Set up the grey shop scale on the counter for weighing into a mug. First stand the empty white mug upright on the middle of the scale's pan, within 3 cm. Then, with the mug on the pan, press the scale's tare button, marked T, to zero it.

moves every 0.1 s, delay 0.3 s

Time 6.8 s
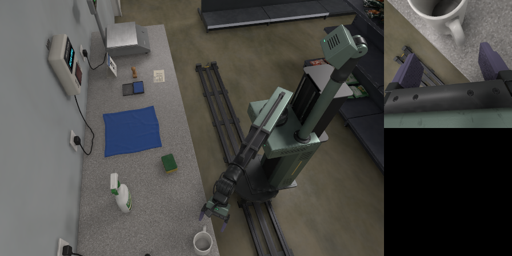C553 R522787333472577443410500545094e551750383

R486500473
R489500479
R493499486
R496500492
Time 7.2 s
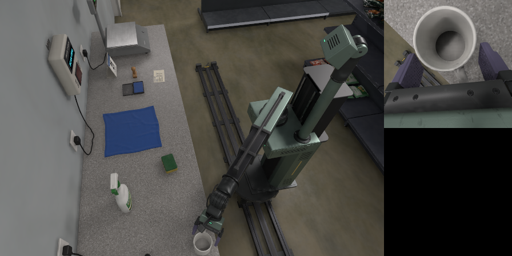C553 R514788318472577443411500545094e543750369

R498500497
hold
R500500500500501500460
R500500500500501500460
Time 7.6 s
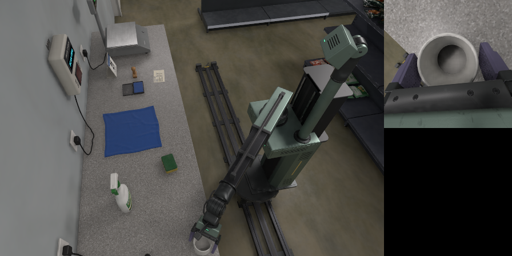C553 R512787313472577443411500545094e539750362

R500500500500500500460
hold
R500500500500500500460
R500500500500500500490
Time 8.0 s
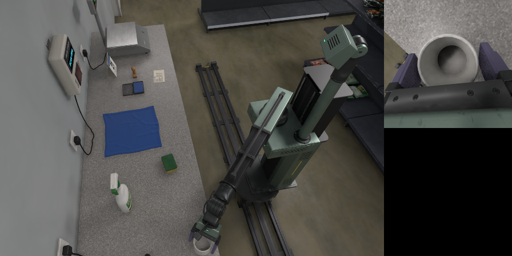C553 R512787313471577443411500545089e539750362

R500500500500500500490
R500500500500500500490
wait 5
R500498500
R500493500e500494500
R500486500e500487500
R500480501e500481501
R500474501e501479502
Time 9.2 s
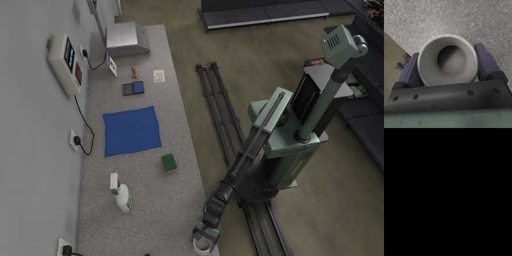C553 R511787313471577443411500545079e539750362

R500470500e502478504
R500471500e502479503
R500473501e501479502
R500474501502500499500e501479501
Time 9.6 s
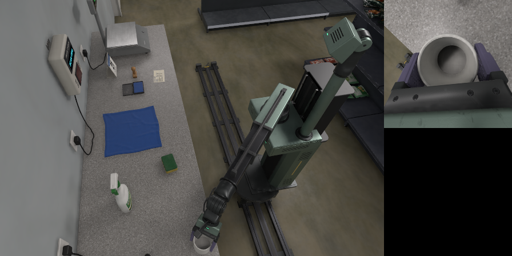C553 R511779313471577443411500545079e539742362

R501474500e501479500
R501474500e501479500
R500474500e501479500
R500473500e500479501
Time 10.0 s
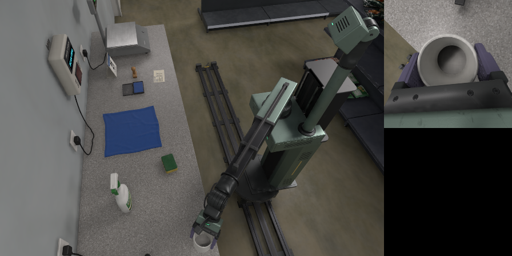C553 R511769313471576442411500545079e539732362

R500476500e500479500
R500481501e499479498
R500489501e499488498
hold
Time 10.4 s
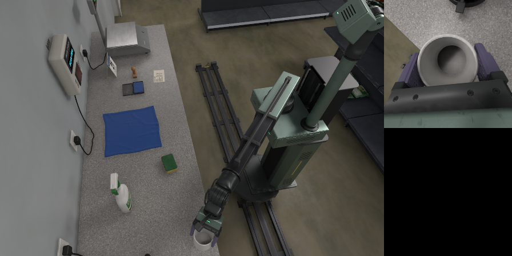C553 R511759313471576442411500545079e540722362

hold
hold
hold
hold
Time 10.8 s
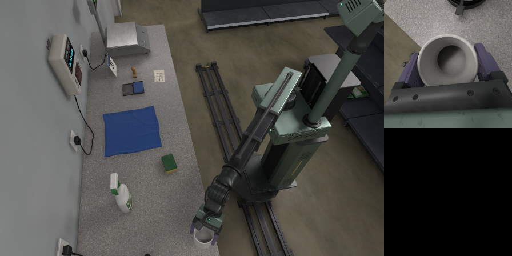C553 R511753313471577443411500545079e539716362

B500498499
B500493497
B500488494
R500499501 B500484492
B500480490
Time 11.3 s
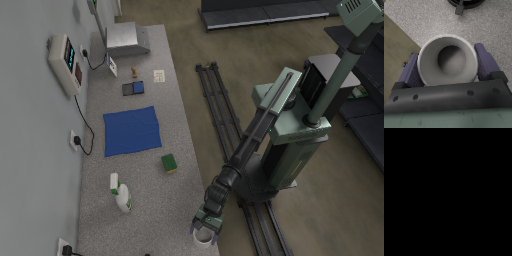C553 R511754314471577443411500545079e539716362

B501475488
B501470486
B501466484
B502462482
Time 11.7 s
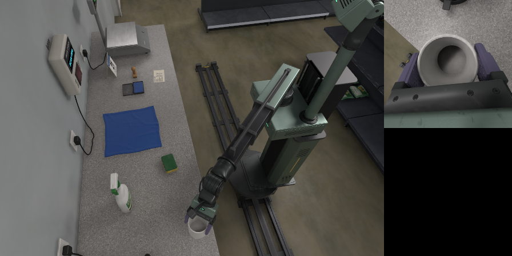C553 R505754325470577444412500548079e535716371

B502458481
B503454479
B505450477
B506447475
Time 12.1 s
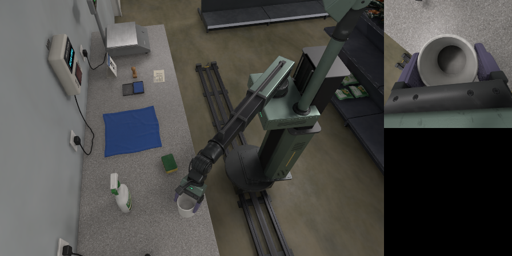C553 R493754347467577446415500552079e526716390

B507444474
B509441473
B510438472
B512436471
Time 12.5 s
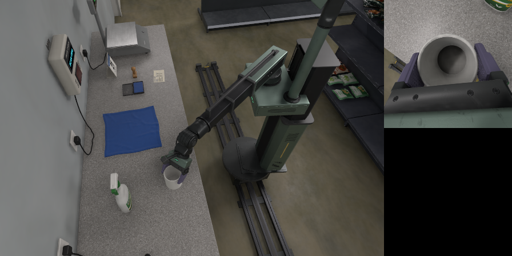C553 R477754380463577448419500558079e513716420

B515435470
B516433469
B517432468
B520431468
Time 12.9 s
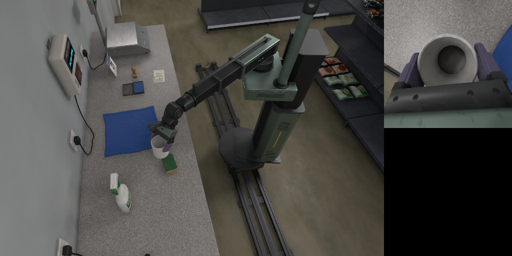C553 R458754421458577452424500565079e499716457

B522431468
B524432467
B526432467
B526433468
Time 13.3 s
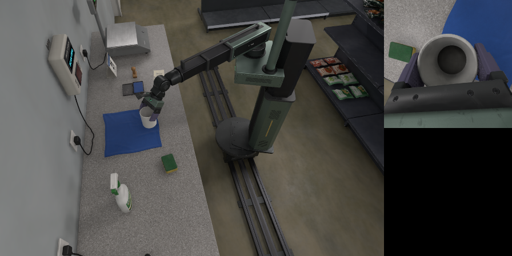C553 R439754469454577456431500573079e483716500

B528435469
B530437469
B530439469
B531441470
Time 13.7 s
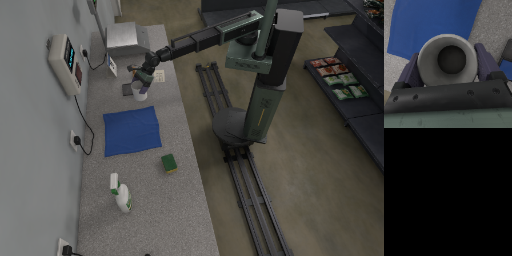C553 R421753519450577461439500579079e469716545

B531444471
B531447472
B531451473
B530454475
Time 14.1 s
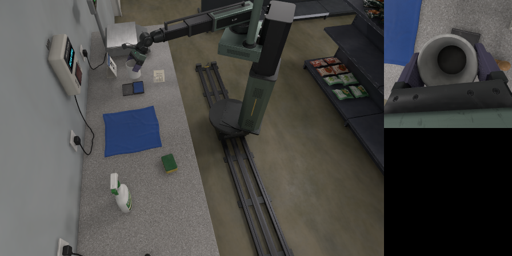C553 R406754566446577466447500585079e456716589

B529457476
B528460478
B526464479
B524468481
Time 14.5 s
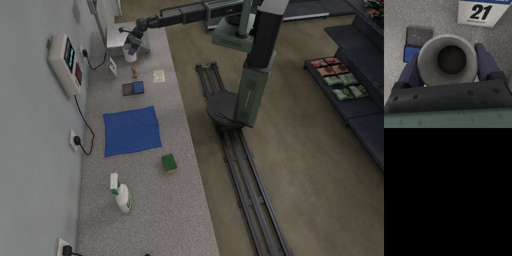C553 R394754607444577470454500589079e446716627

B523472483
B521475485
B517478487
B515483489
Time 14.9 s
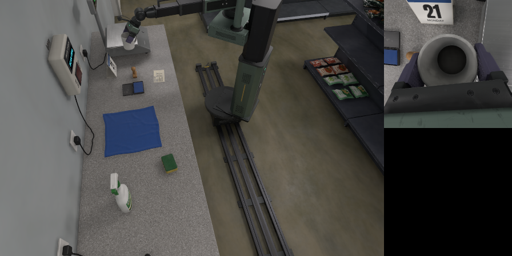C553 R387754639442577474460500591079e440716656

B512487491
B509489494
B506493496
B503497498
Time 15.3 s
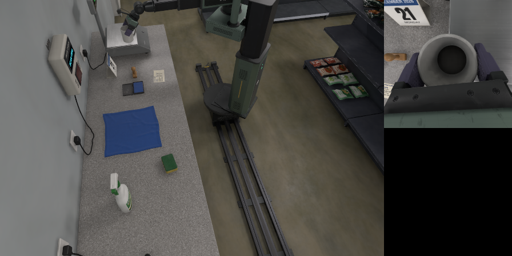C553 R382754658441577476463500593079e436716675

hold
hold
hold
hold
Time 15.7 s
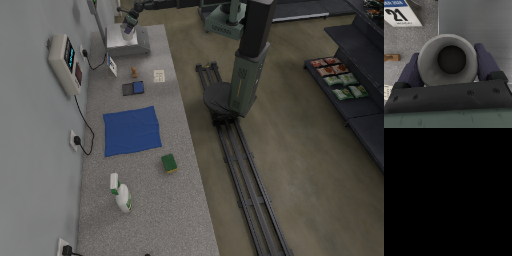C553 R381754664441577477464500593079e434716681

R495499508500502500500
R489499517500504500500
R483500524500505500500
R479500529500506500500
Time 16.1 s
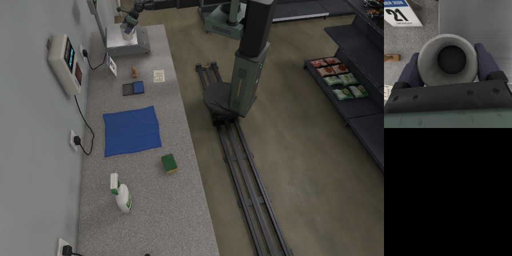C553 R381754664440577477465500593079e434716681

R476500534500508500500
R475500536500508500500
R478500531500507500500
R483500525501506500500
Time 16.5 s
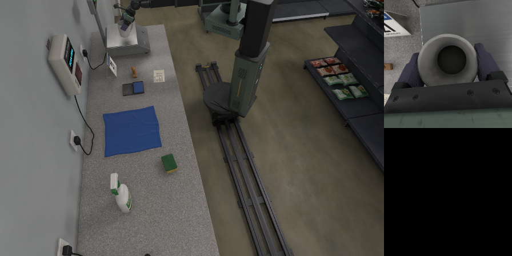C553 R372753676439577482473500596079e428716688

R489499517501504501500
R493499510500503501500
R497500505
hold
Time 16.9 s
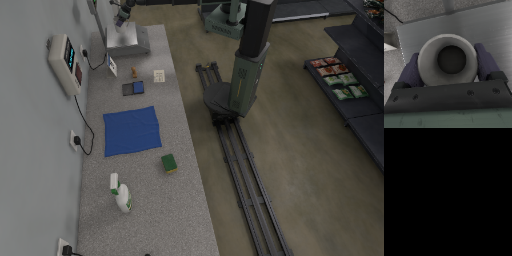C553 R363754688438577489483500598079e419716697

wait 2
R500503500e500503500
R500509500e500510500
R500516500e500516500
R501518500e500519500
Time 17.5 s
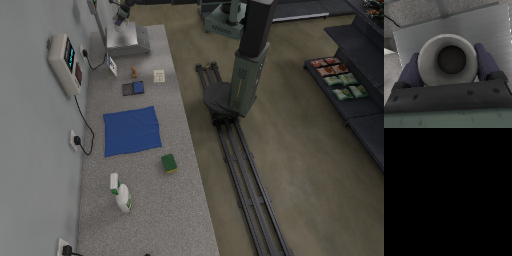C553 R362753690437577490485500599079e418716698

R501516500e500516500
R501508500e499509500
hold
R500501500
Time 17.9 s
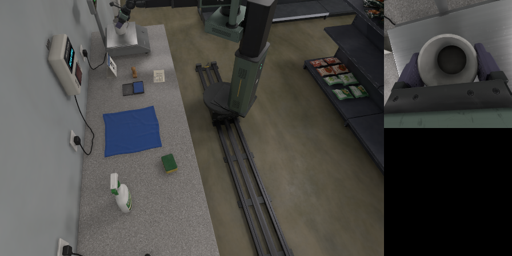C553 R362759690437577490485500599079e418722698

hold
hold
R499501500500500499515
hold
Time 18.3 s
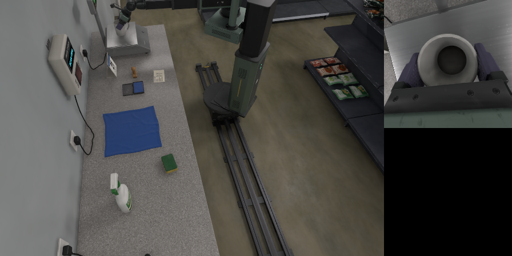C553 R362761690437577490485500599079e418724698

hold
hold
hold
hold
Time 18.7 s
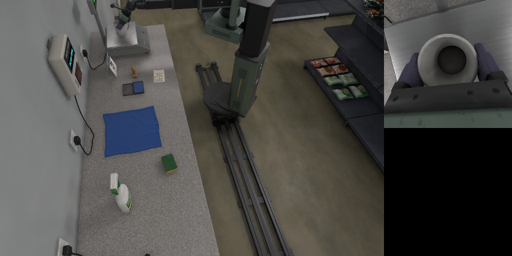C553 R362761690437577490485500599079e418724698

R503500500
R509500501
R517500503
R525500504
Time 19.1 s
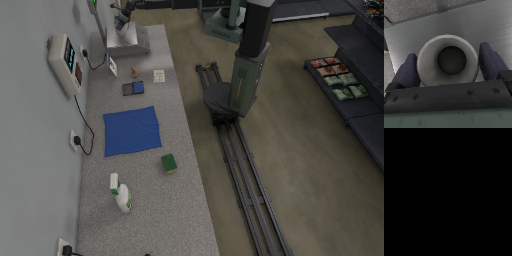C553 R362762690437577490485500599094e417724698

R533500505
R541500507
R546500509500500500460
R547499510500500501460
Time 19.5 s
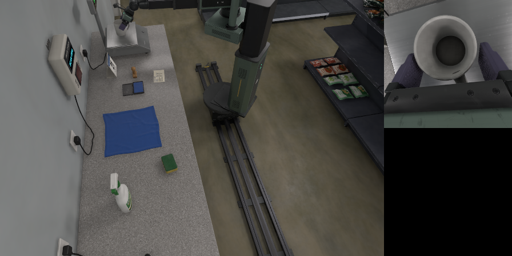C553 R369762691437577490485500599094e425724699

R543498515500499502460
R536496524499498504500
R527494530499498506500
R518493530499498506460
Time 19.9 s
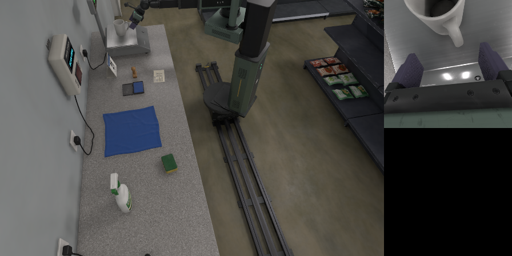C553 R389761695436577490485500599094e445724703

R512494525499499505460
R508495519500499504460
R505497512500499503465
hold
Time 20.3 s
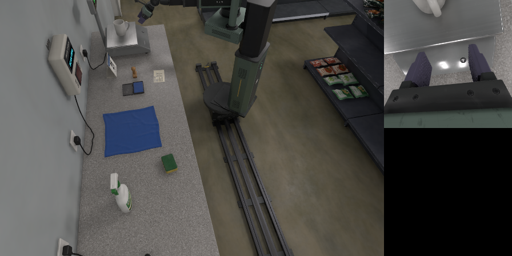C553 R402759707431571487481500598056e460724714

R500500501
hold
hold
hold
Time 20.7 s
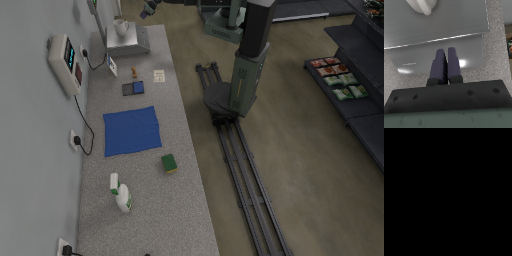C553 R404757713428568486480500598003e464724719

hold
R500503500e500504500
R500510500e500510500
R500518500e500517500
R500525500e498521500
R500529500e497522499
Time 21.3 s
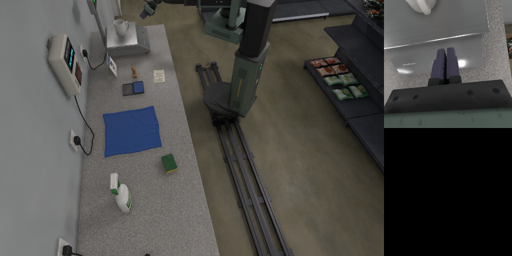C553 R404758713428568486480500598003e464724720

R500527500e498521499
R500525500e499521500
R500525500e499521500
R500524500e500521500
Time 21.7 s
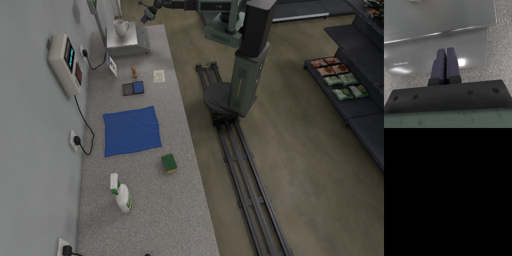C553 R404769713430570486480500598003e464733719

R500520500e502521500
R500511500e502514500
hold
R500499500
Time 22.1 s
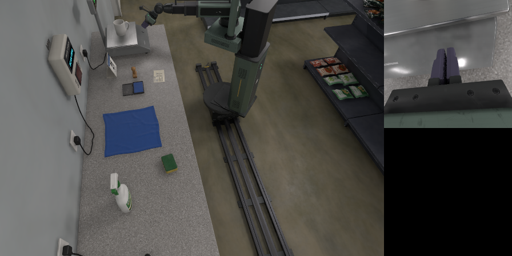C553 R404778713429569486480500598003e464743719

hold
hold
R499501500
R496506501501500496500
R493511502502500491500
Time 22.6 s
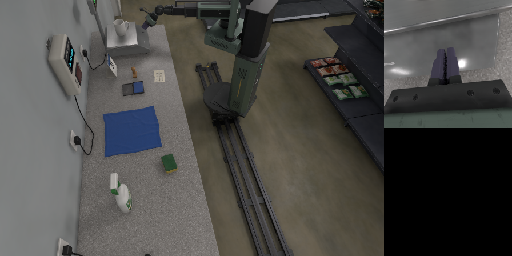C553 R404780713428568486480500598003e464747720

R492512501502500490500
R493511499502500490500
R495509498502500491500
R496507499501500493500
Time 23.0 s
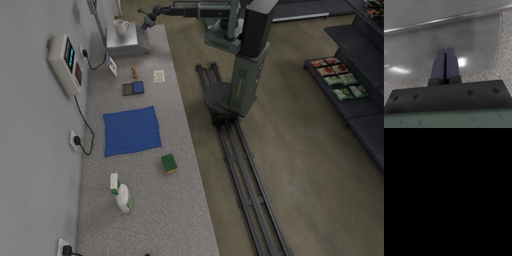C553 R402783713434574487480500598003e460747719

R497505500501500494500
R497504500501500496500
hold
R498502500500500499500
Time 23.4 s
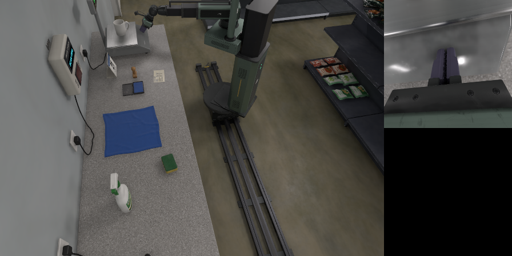C553 R400787713444582489480500598003e453747718

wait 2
R499498500499500504500
R501493501498500508540
R505486501498500512540
R511483502497501514540
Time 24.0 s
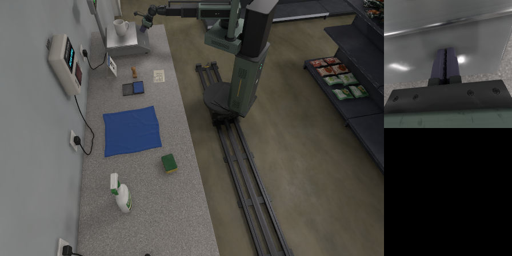C553 R400787713446583489480500598003e451747718

R520488504498501510540
R529496506499500504540
R537499508500500501540
R542500509500500500540
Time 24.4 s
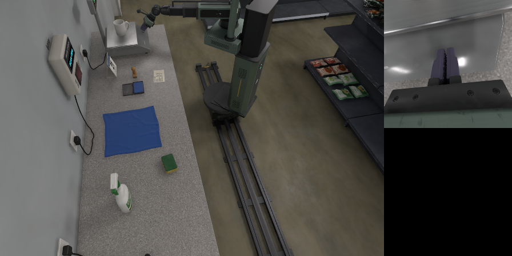C553 R402782713433573487481500598003e460747720

R539500507500500500540
R531500506500500499537
R522501505
R515500503
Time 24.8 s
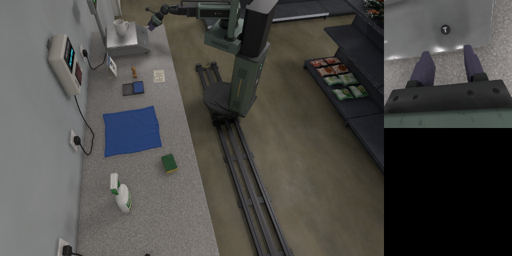C553 R418781717431571486481500598057e477747722

R508500501
hold
hold
hold
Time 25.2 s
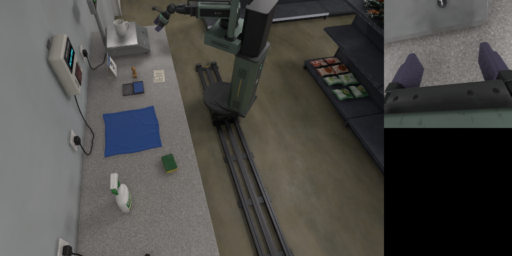C553 R429781719431571486481500598094e488747724

hold
hold
hold
hold
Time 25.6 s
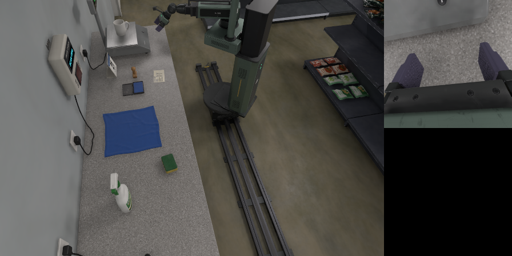C553 R430781719431571486481500598094e488747724

hold
hold
hold
hold
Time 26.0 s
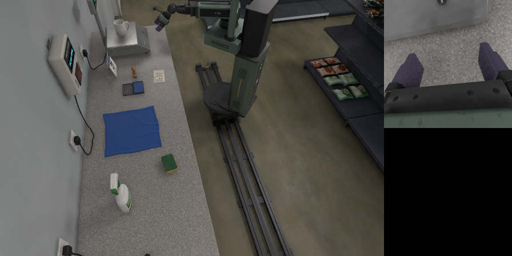C553 R430781719431571486481500598094e488747724

done
